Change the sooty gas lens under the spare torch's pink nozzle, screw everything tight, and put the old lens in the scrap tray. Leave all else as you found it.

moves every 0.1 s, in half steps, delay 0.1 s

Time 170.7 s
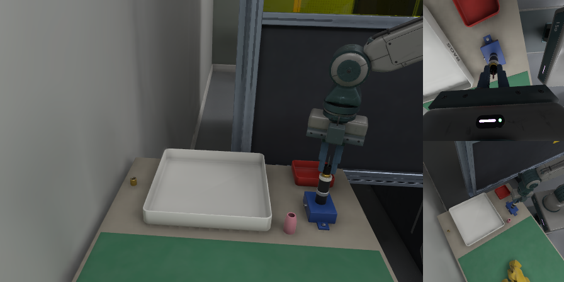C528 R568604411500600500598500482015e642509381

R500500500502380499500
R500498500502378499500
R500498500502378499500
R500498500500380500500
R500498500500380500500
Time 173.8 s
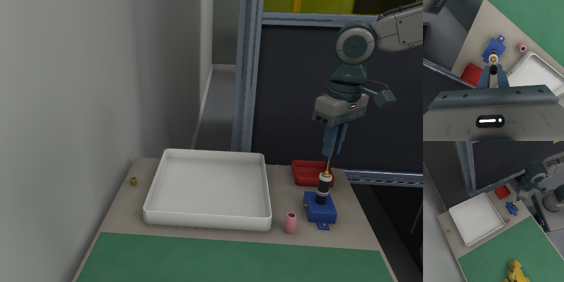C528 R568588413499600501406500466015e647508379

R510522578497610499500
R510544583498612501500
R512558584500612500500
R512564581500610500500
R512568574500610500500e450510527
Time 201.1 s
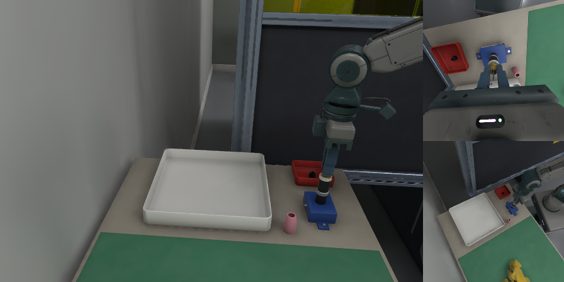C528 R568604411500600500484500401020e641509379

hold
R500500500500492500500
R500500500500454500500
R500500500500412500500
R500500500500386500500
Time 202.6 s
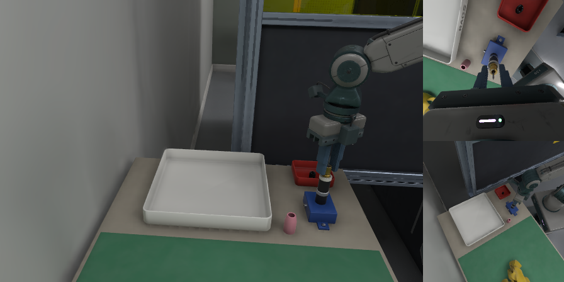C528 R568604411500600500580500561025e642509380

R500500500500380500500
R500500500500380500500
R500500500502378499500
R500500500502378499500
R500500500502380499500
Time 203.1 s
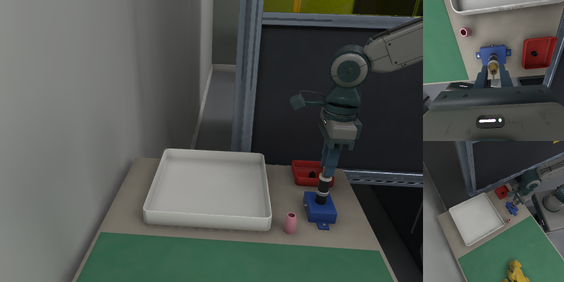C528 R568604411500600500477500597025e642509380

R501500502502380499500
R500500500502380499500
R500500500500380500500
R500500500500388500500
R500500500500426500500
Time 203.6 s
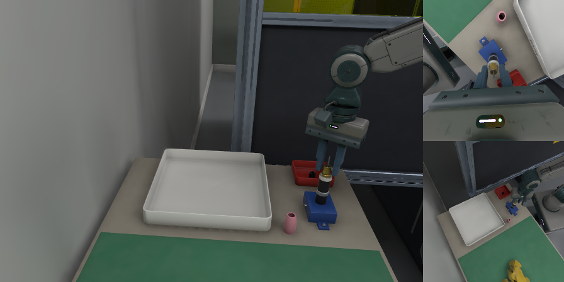C528 R568604411500600500409500541025e642509380

R500500500500468500500
hold
R501500502500500500475
hold
hold
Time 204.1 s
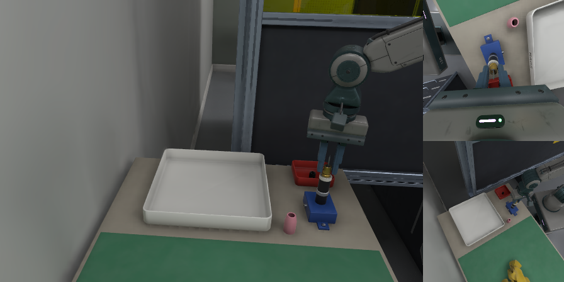C528 R568604411500600500404500528015e642509380

hold
R500498500500508500500
R500500500500546500500
R500500500500588500500
R500500500500614500500
R500500500500620500500
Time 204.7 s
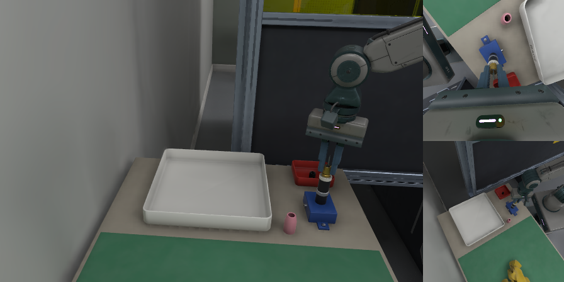C528 R568604411500600500422500563015e642509380

R500500500498622501500
R500500500498620501500
R500500500498620501500
R500500500498620501500
R500500500498622501500
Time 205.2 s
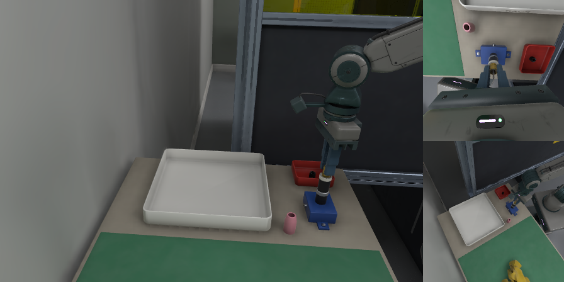C528 R568604411500600500515500599015e642509380

R500500500498622501500
R500500500498620501500
R500500500498620501500
R500500500498620501500
R500500500498622501500
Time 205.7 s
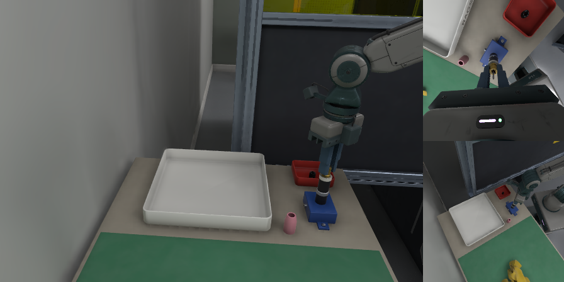C528 R568604411500600500596500527015e642509380

R500500500498622501500
R500500500498620501500
R500500500498620501500e500500493
R501500502499620503500
R500500500500626500500
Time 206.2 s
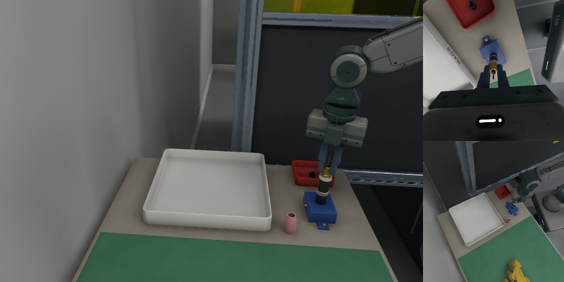C528 R568604411500600500582500442015e641509379

R501500502498628501500
R501500502500622500500
R500500500500614500500
R500500500500574500500
R500498500500530500500
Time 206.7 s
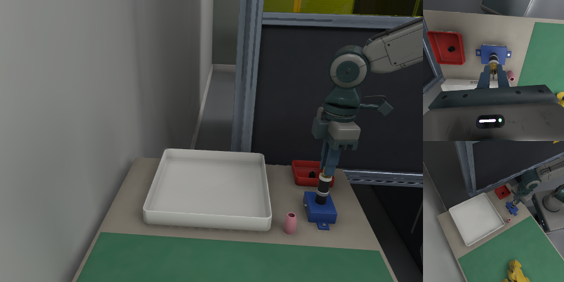C528 R568604411500600500487500401015e641509379

R500498500500506500500
hold
hold
R500498500500500500510
hold
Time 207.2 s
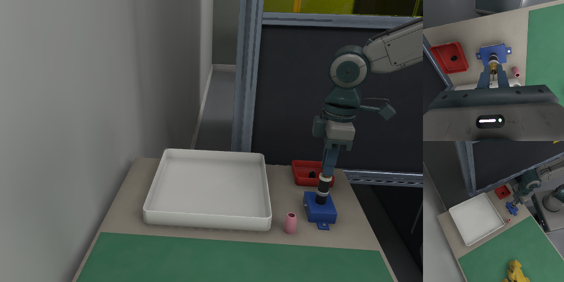C528 R568604411500600500484500401015e641509379

hold
hold
R500502500500476500500
R500500500500432500500
R501500502500398500500
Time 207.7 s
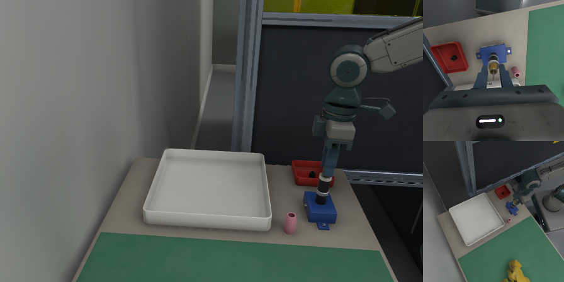C528 R568604411500600500504500400025e641509379

R501500502500386500500
R502500499502384499500
R499500498502384499500
R500500500500384500500
R501500502500384500500
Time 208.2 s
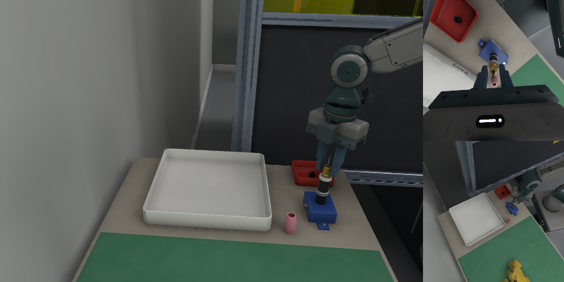C528 R568604411500600500586500449025e641509379

R500500500500384500500
R500500500502384499500
R500500500502384499500
R500500500500384500500
R500500500500384500500
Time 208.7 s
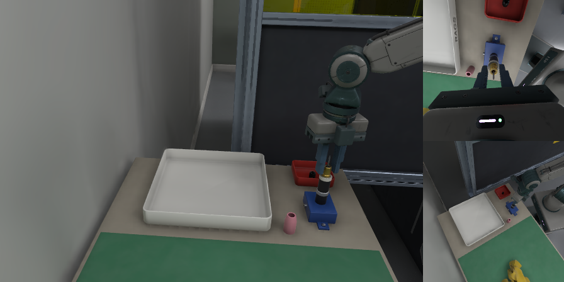C528 R568604411500600500593500535025e642509380

R500500500502384499500
R500500500502384499500
R501500502500384500500
R500500500500384500500
R500500500502384499500
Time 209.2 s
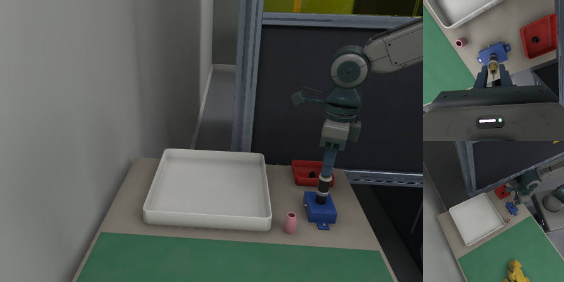C528 R568604411500600500511500599025e642509380

R500500500502384499500
R500500500502384499500
R500500500500384500500
R500498500500382500500
R500500500500406500500
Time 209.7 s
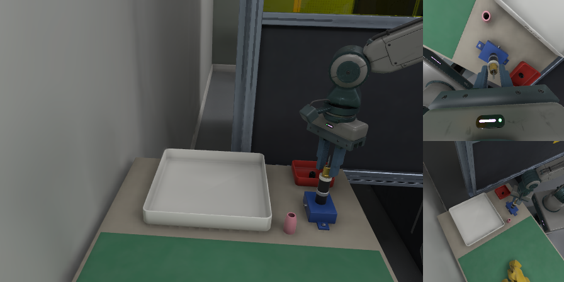C528 R568604411500600500428500570025e642509380

R500500500500450500500
hold
hold
R500500500500500500475
hold
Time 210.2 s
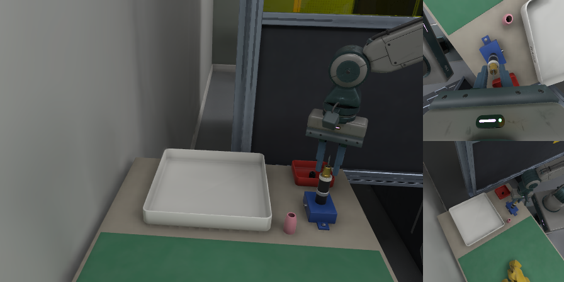C528 R568604411500600500410500543025e642509380

hold
hold
R500500500500524500500
R500500500500568500500
R500500500500602500500
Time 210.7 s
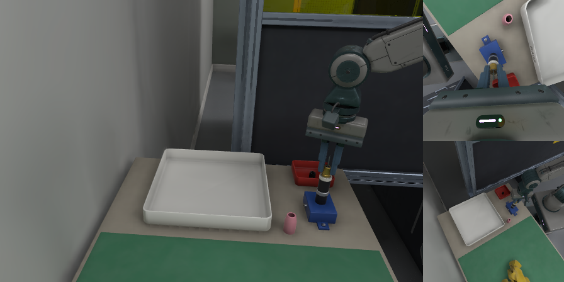C528 R568604411500600500415500552015e642509380

R500500500500614500500
R500500500500616500500
R500500500498616501500
R500500500498616501500
R500500500498616501500
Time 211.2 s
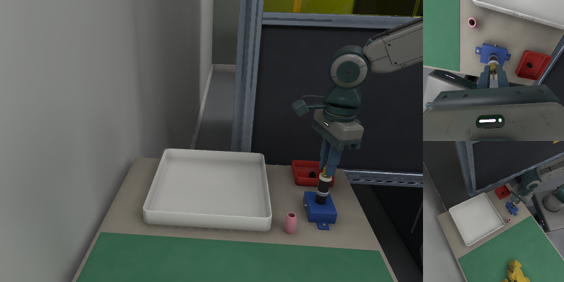C528 R568604411500600500496500600015e642509380

R500500500500616500500
R500500500498616501500
R500500500498616501500
R500500500498616501500
R500500500498616501500
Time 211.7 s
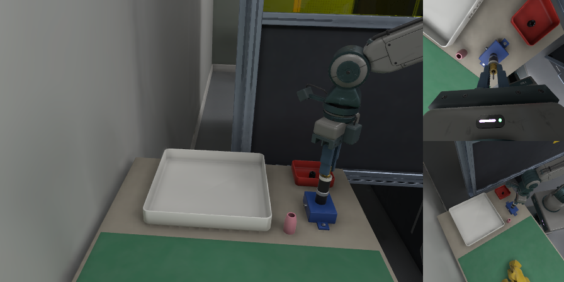C528 R568604411500600500582500557015e642509380

R500500500498616501500
R500500500498618501500
R500500500498618501500
R500500500498616501500
R500500500499616503500
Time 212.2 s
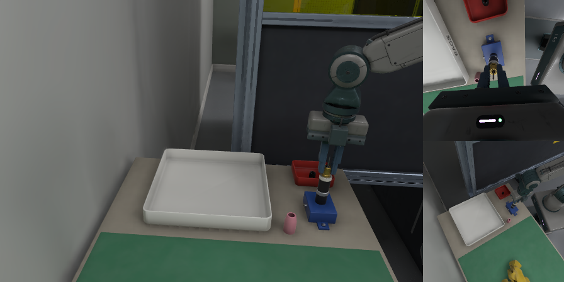C528 R568604411500600500588500452015e641509380

R500500500499606503500e500500493
R500500500500588500500
R500500500500570500500
R500500500500552500500
R500500500501532502500
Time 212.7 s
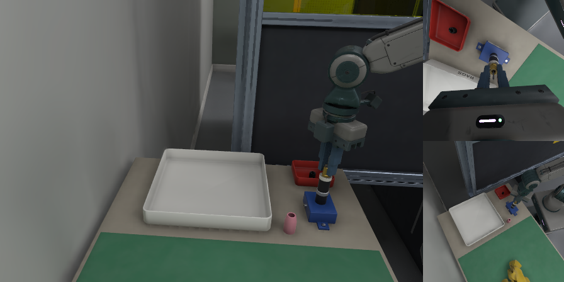C528 R568604411500600500540500408015e641509379

R500500500500522500500
R500500500500514500500
hold
hold
hold
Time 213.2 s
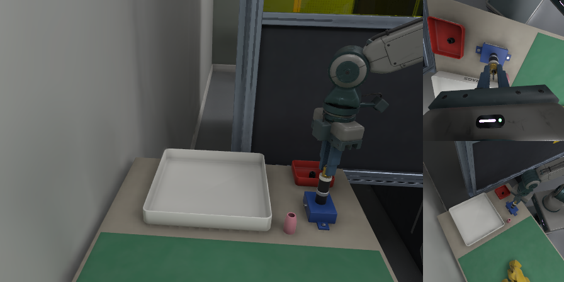C528 R568604411500600500527500404015e641509379

R500500500501502502530
hold
hold
hold
R500484500500480500500
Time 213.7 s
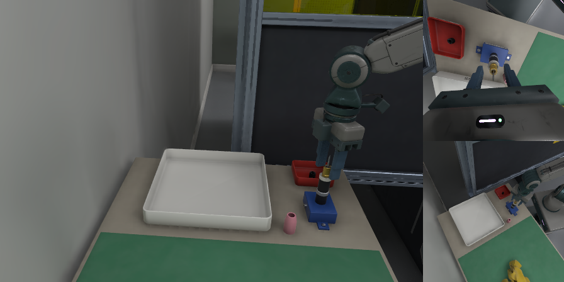C528 R568604411500600501526501403045e641509379

R500458500500448500500
R499434498500416500500
R496422498502398499500
R484446487502390499500
R465494473502386499500
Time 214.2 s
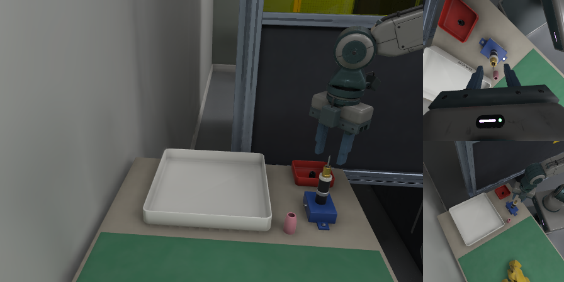C528 R567591411499600501576501435045e647509381

R450538462501386497500
R445556458501386497500
R448560460500386500500
R452562462500386500500
R455566466500386500500
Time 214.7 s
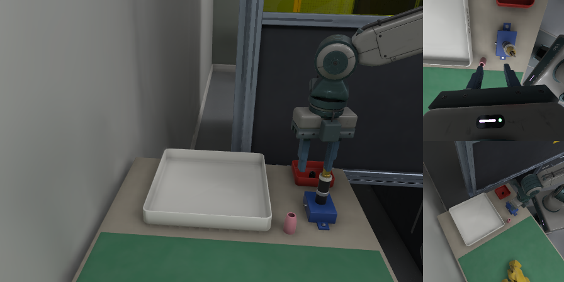C528 R555601401500600500596500527045e632511375

R457568469500388500500
R467566477500398500500
R480556485501416502500
R492540491501444502500
R498518497500472500500
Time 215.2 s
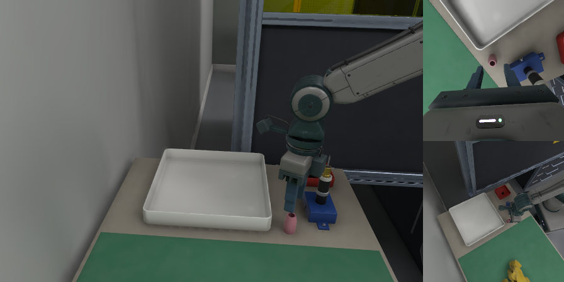C528 R547618395500600500540500592045e620514373

hold
hold
hold
hold
hold
R503522501
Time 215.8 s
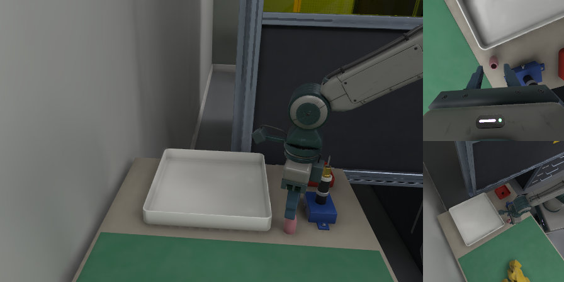C528 R547618395500600500537500593045e620515373

R503542501
R501554502
R500550500e472512490
R500540500
R500530500
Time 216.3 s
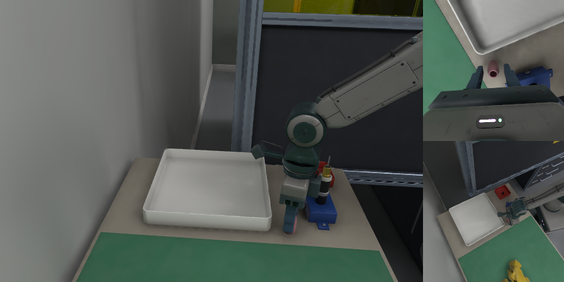C528 R547630395500600500537500593045e613517371

R501516502
hold
hold
R500498500500500500470
hold
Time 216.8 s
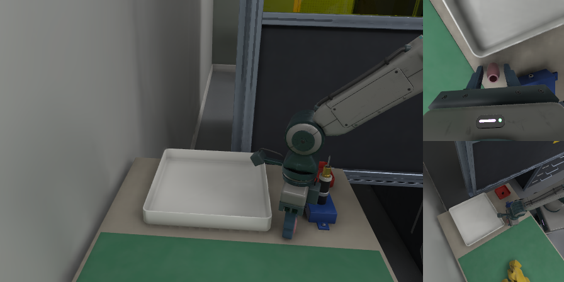C528 R547631395500600500537500593030e612518371

hold
hold
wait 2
R499474498500464500500
R499448498500426500500
R501426502501400502500
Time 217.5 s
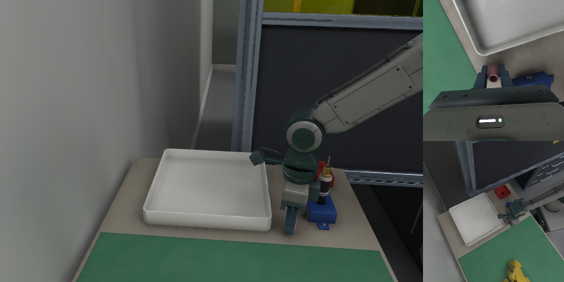C528 R547626395500600500514500599025e615516373

R502424503500392500500
R502422503500388500500
R506424505502388499500
R513424508502388499500
R518424512502386499500
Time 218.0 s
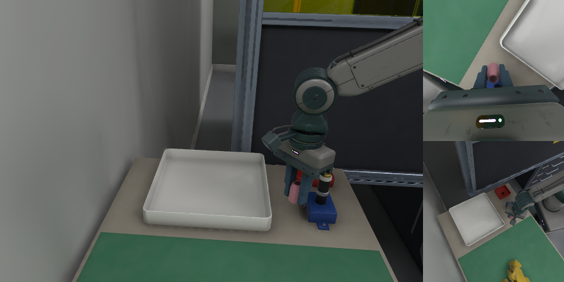C528 R549605396500600500421500561025e627512377

R524428517500386500500
R531434525500388500500
R539444532502388499500
R546452536502388499500
R553462542502388499500
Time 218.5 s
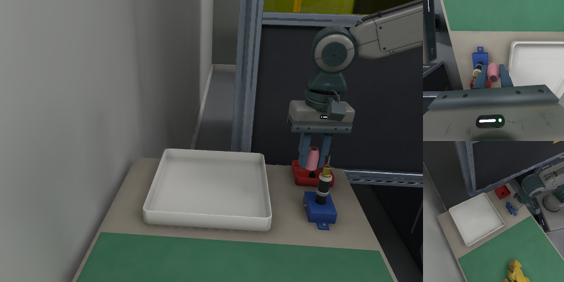C528 R557592402500600500402500478025e639509379

R557474544502390499500
R550486541502402499500
R540494531500422500500
R524498517500456500500
hold
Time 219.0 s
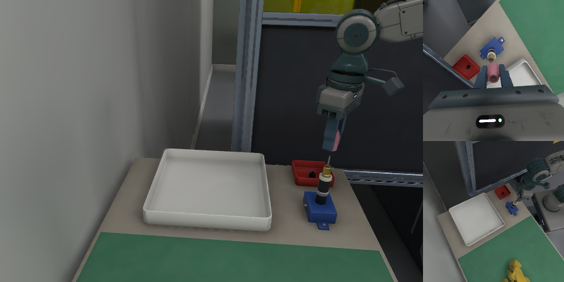C528 R568588411499600500442500419025e648508380

R499498503502498499500
hold
hold
R500520500
R498540501
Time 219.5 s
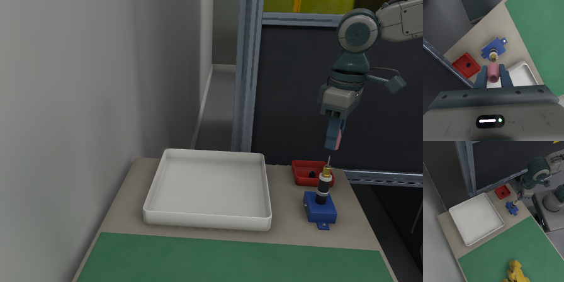C528 R568589411500600501443500418025e647508380

R498552501
R498552501
R500548500
R500540500
R500528500
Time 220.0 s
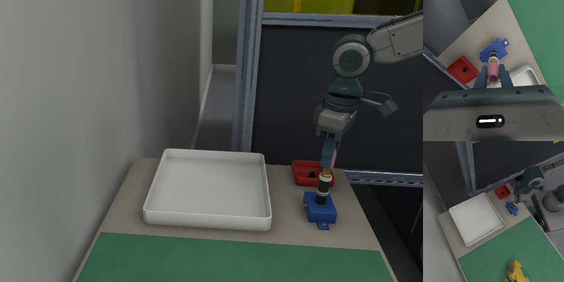C528 R567601411500600501443500418025e643509380

R500520500
R500514500
R500512500
hold
hold
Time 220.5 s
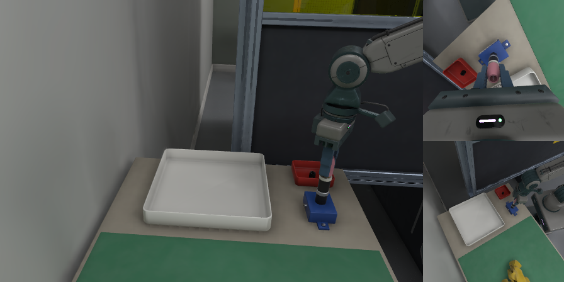C528 R568604411500600501443500418025e642509381

R500504500498546501500
R501504502498592501500
R501504502498618501500
R501504502498620501500
R501504502498622501500
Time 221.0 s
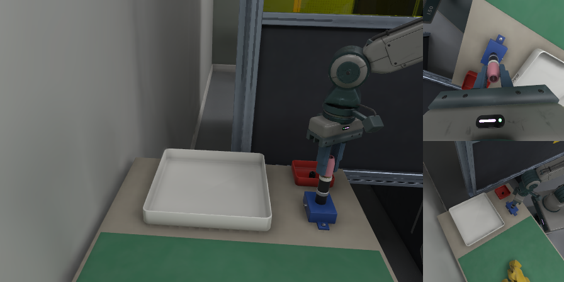C528 R568604411500600501403501474025e642509381

R501504502498622501500
R501504502499622503500
R501504502499622503500
R500504500499622503500
R502504499499622503500
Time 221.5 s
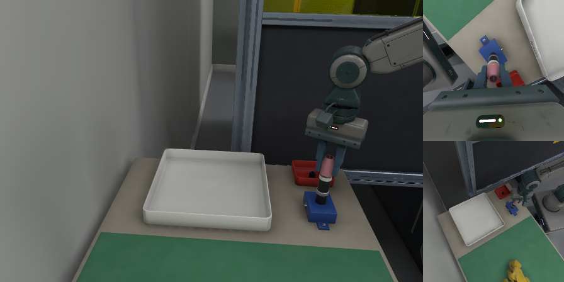C528 R568605411501600500436500577025e641509381

R502504499499622503500
R502504499499622503500
R502504499499622503500
R502504499501622504500
R500504500501622504500
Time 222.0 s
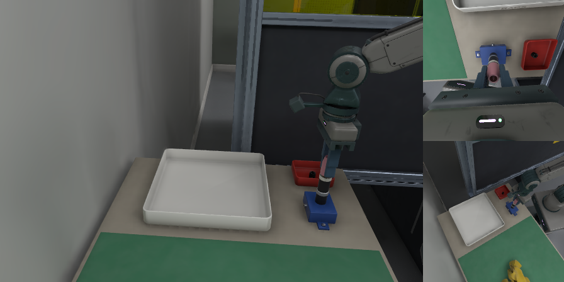C528 R568605411501600500524500597025e641509381

R500504500499622503500
R500504500498624501500
R500504500499622503500
R500504500499622503500
R500504500499622503500
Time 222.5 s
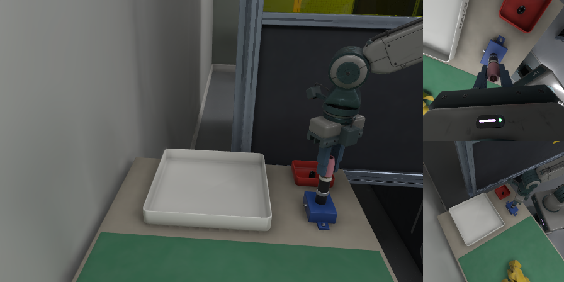C528 R568605411500600500596499528025e641509380

R500504500499622503500
R500504500499622503500
R500504500499622503500
R500504500499622503500
R498504501499622503500
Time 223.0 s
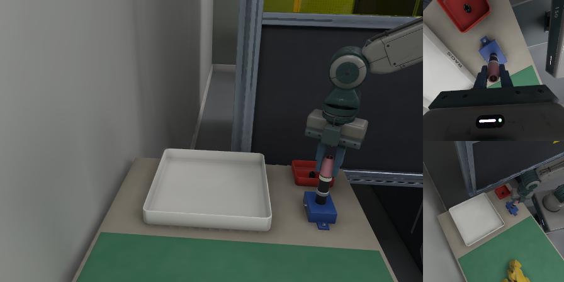C528 R568605411501600500572499431025e641509380

R498504501499622503500
R498504501499622503500
R498504501499614503500
R498504501501576502500
R498504501501534502510
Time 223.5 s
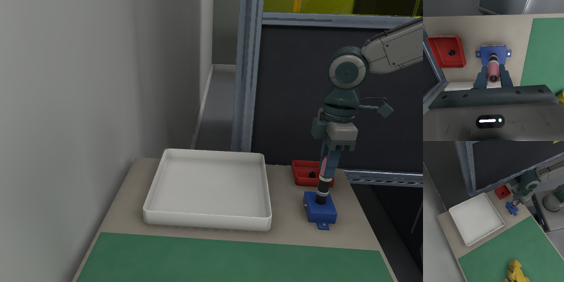C528 R568605411501600500486500401025e641509380

hold
hold
hold
R502498499501492502500
R500498500501454502500
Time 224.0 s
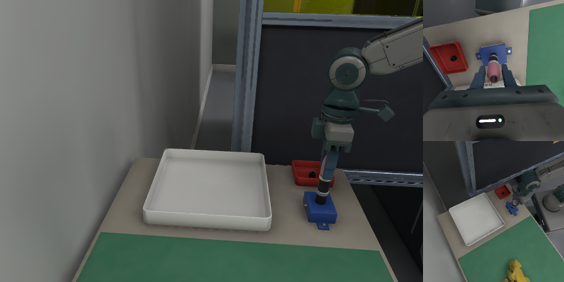C528 R567605411500600500486500401035e641509380

R500500500500410500500
R500500500500386500500
R500500500502380499500
R502498499502380499500
R500500500502380499500
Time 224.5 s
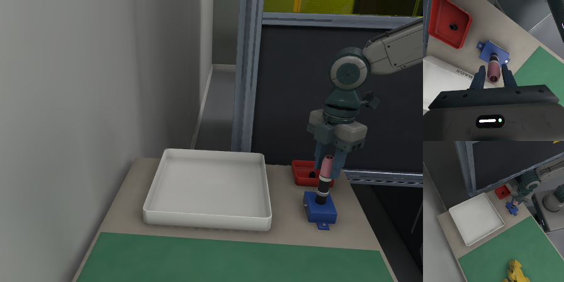C528 R568605411500600501569500428035e641509380

R500500500500380500500
R501500502500378500500
R500498500502378499500
R500498500502380499500
R500498500502380499500
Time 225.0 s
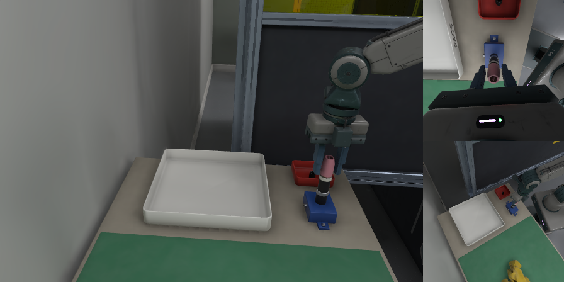C528 R568605411500600501597500523035e642509381

R501500502500380500500
R500500500502380499500
R500500500502380499500
R500500500502378499500
R500500500500378500500
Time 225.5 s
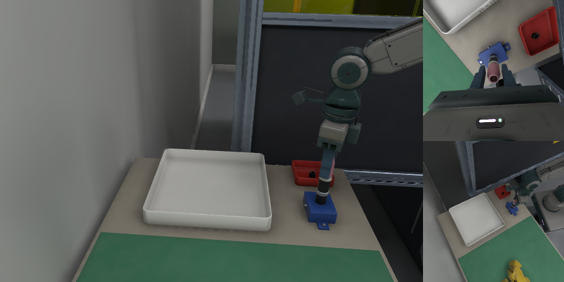C528 R568605411500600500529500596035e642509381

R502500499502380499500
R502498499502380499500
R500498500502380499500
R500500500502380499500
R500500500502380499500
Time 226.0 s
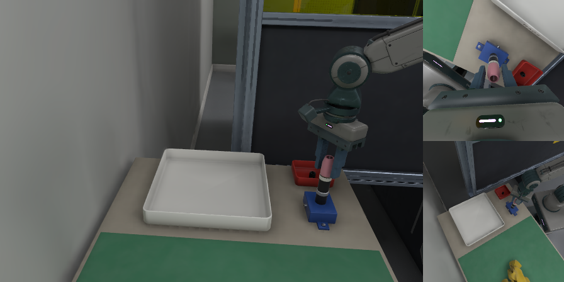C528 R568605411500600500432500573035e642509381

R500500500500386500500
R500500500500426500500
R500500500500468500500
hold
R500500500500500500480
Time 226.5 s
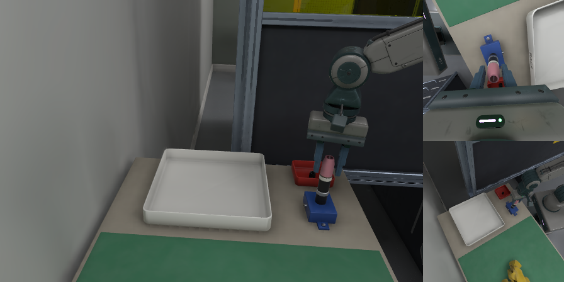C528 R568605411500600500404500527035e642509381

R501500502
hold
hold
R501500502500508500500
R500500500500546500500
R500500500500590500500
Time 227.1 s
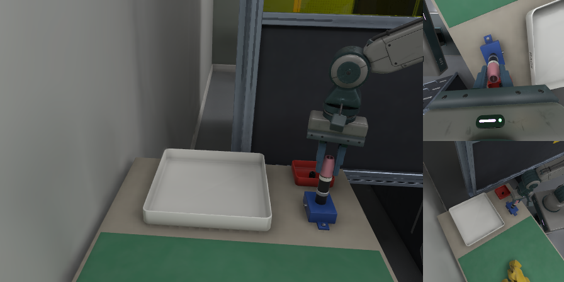C528 R568605411500600500408500538025e642509381

R500500500500616500500
R500500500498620501500
R500500500498620501500
R500500500498620501500
R500500500498620501500
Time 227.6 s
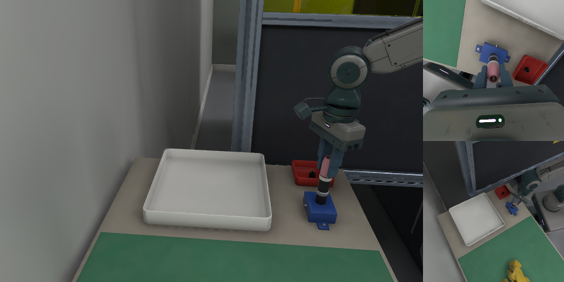C528 R568605411500600500494500600025e642509381

R500500500498622501500
R500500500498622501500
R500500500498620501500
R500500500499620503500
R500500500499620503500
